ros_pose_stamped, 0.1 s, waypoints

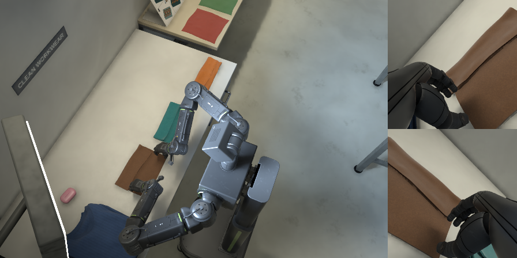R 427 -91 874, 5 0 -100, 100 -6 5, 35, tips 12 16 105, 18 63 105, 3 63 105, -11 64 102, -23 65 92. L 448 120 871, 5 -1 -100, -99 11 -5, 36, tips 13 -15 105, 18 -63 105, 3 -63 105, -11 -64 102, -23 -65 92. Base. Camera -8 613 2641, 17 -46 -87, -92 -39 3
right_pose: {position: {x: 0.4270, y: -0.0907, z: 0.8740}, orientation: {x: 0.727, y: 0.687, z: 0.018, w: 0.017}}
right_gripper: {position: 0.0349}
right_thumb: {thumb_x: 0.0121, thumb_y: 0.0156, thumb_z: 0.1050}
right_index: {index_x: 0.0178, index_y: 0.0630, index_z: 0.1054}
right_middle: {middle_x: 0.0033, middle_y: 0.0631, middle_z: 0.1053}
right_ring: {ring_x: -0.0106, ring_y: 0.0636, ring_z: 0.1023}
right_little: {little_x: -0.0231, little_y: 0.0654, little_z: 0.0918}
left_pose: {position: {x: 0.4477, y: 0.1200, z: 0.8715}, orientation: {x: -0.665, y: 0.746, z: -0.020, w: 0.017}}
left_gripper: {position: 0.0356}
left_thumb: {thumb_x: 0.0127, thumb_y: -0.0151, thumb_z: 0.1050}
left_index: {index_x: 0.0179, index_y: -0.0634, index_z: 0.1052}
left_middle: {middle_x: 0.0031, middle_y: -0.0631, middle_z: 0.1054}
left_ring: {ring_x: -0.0109, ring_y: -0.0640, ring_z: 0.1018}
left_little: {little_x: -0.0230, little_y: -0.0653, little_z: 0.0919}
base: {forward: 0.0000, left: 0.0000, turn_left: 0.000}

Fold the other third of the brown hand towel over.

right_pose: {position: {x: 0.4291, y: -0.0949, z: 0.8373}, orientation: {x: 0.725, y: 0.688, z: 0.019, w: 0.019}}
right_thumb: {thumb_x: 0.0123, thumb_y: 0.0160, thumb_z: 0.1050}
right_index: {index_x: 0.0178, index_y: 0.0626, index_z: 0.1054}
right_middle: {middle_x: 0.0033, middle_y: 0.0625, middle_z: 0.1053}
right_ring: {ring_x: -0.0105, ring_y: 0.0628, ring_z: 0.1022}
right_little: {little_x: -0.0231, little_y: 0.0656, little_z: 0.0918}
left_pose: {position: {x: 0.4381, y: 0.1147, z: 0.8366}, orientation: {x: -0.692, y: 0.722, z: -0.015, w: 0.014}}
left_gripper: {position: 0.0355}
left_thumb: {thumb_x: 0.0125, thumb_y: -0.0146, thumb_z: 0.1050}
left_middle: {middle_x: 0.0032, middle_y: -0.0627, middle_z: 0.1053}
left_little: {little_x: -0.0230, little_y: -0.0657, little_z: 0.0918}
base: {forward: 0.0009, left: 0.0000, turn_left: 0.000}
